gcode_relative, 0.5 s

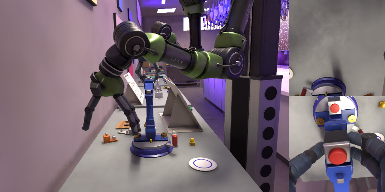R 381 -71 308, 2 15 -99, -96 27 2, 26, tips 0 -21 144, 12 21 146, -12 21 146. L 601 320 233, 0 0 -100, 86 -50 0, 126, tips 0 75 145, 12 -74 147, -12 -74 147. Base. Camera 643 881 415, -24 -95 -18, -97 25 -4

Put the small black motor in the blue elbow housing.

T1 G91 G1 X0.7 Y-0.1 Z-6.6 A0.0 B0.0 C0.0 S11.0
